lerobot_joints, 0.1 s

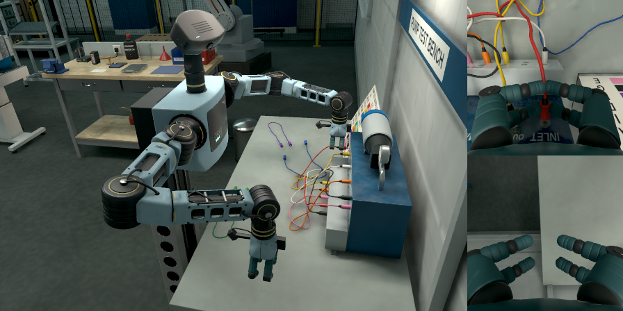R joints 69 98 -79 125 87 -80 -62, 345 -400 184, 0 0 -100, 1 100 0, 29, tips 19 -22 109, 19 23 109, -19 23 109, -19 -23 109. L joints 66 58 -72 87 78 -87 -64, 512 340 145, -1 0 -100, 2 100 0, 0, tips 19 5 107, 19 -5 106, -19 -12 108, -19 12 108. Torso joints 811. Base. Camera 483 -1048 917, -25 83 -50, 96 26 -6
{"right_j1.pos": 69.0, "right_j2.pos": 97.8, "right_j3.pos": -79.0, "right_j4.pos": 124.6, "right_j5.pos": 86.6, "right_j6.pos": -80.3, "right_j7.pos": -62.1, "right_grip.pos": 26, "right_thumb_x.pos": 18.6, "right_thumb_y.pos": -22.5, "right_thumb_z.pos": 109.4, "right_index_x.pos": 18.6, "right_index_y.pos": 22.7, "right_index_z.pos": 109.0, "right_middle_x.pos": -18.6, "right_middle_y.pos": 22.7, "right_middle_z.pos": 108.9, "right_ring_x.pos": -18.6, "right_ring_y.pos": -22.7, "right_ring_z.pos": 109.3, "left_j1.pos": 66.4, "left_j2.pos": 58.0, "left_j3.pos": -72.3, "left_j4.pos": 86.6, "left_j5.pos": 78.1, "left_j6.pos": -86.8, "left_j7.pos": -64.1, "left_grip.pos": 0, "left_thumb_x.pos": 18.6, "left_thumb_y.pos": 4.6, "left_thumb_z.pos": 107.0, "left_index_x.pos": 18.6, "left_index_y.pos": -5.3, "left_index_z.pos": 106.4, "left_middle_x.pos": -18.6, "left_middle_y.pos": -11.6, "left_middle_z.pos": 107.8, "left_ring_x.pos": -18.6, "left_ring_y.pos": 11.9, "left_ring_z.pos": 107.8, "t1.pos": 811.0, "forward.pos": 0.0, "left.pos": 0.0, "turn_left.pos": 0.0}

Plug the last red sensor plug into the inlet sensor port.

{"right_j1.pos": 69.0, "right_j2.pos": 97.8, "right_j3.pos": -79.0, "right_j4.pos": 124.6, "right_j5.pos": 86.6, "right_j6.pos": -80.3, "right_j7.pos": -62.1, "right_grip.pos": 26, "right_thumb_x.pos": 18.6, "right_thumb_y.pos": -22.3, "right_thumb_z.pos": 108.7, "right_index_x.pos": 18.6, "right_index_y.pos": 22.8, "right_index_z.pos": 109.2, "right_middle_x.pos": -18.6, "right_middle_y.pos": 22.9, "right_middle_z.pos": 109.1, "right_ring_x.pos": -18.6, "right_ring_y.pos": -22.6, "right_ring_z.pos": 109.4, "left_j1.pos": 67.1, "left_j2.pos": 55.9, "left_j3.pos": -72.2, "left_j4.pos": 83.3, "left_j5.pos": 77.7, "left_j6.pos": -87.0, "left_j7.pos": -65.3, "left_grip.pos": 0, "left_thumb_x.pos": 18.6, "left_thumb_y.pos": -6.1, "left_thumb_z.pos": 96.3, "left_index_x.pos": 18.6, "left_index_y.pos": 11.3, "left_index_z.pos": 90.5, "left_middle_x.pos": -18.6, "left_middle_y.pos": 7.9, "left_middle_z.pos": 89.5, "left_ring_x.pos": -18.6, "left_ring_y.pos": -7.8, "left_ring_z.pos": 89.8, "t1.pos": 811.0, "forward.pos": 0.2, "left.pos": 0.0, "turn_left.pos": 0.0}
